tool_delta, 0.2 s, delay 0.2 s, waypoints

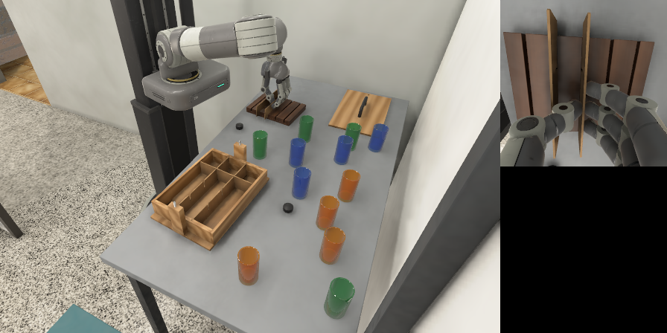R 109 681 1208, 7 100 -5, 84 -9 -54, 0, tips 0 -13 176, 30 10 179, 0 10 178, -30 10 178. Base. Camera 741, 0 66 75, 100 0 0

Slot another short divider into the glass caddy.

R500501485499500502500t500524487i500487494m500488494r500487494 B501500500
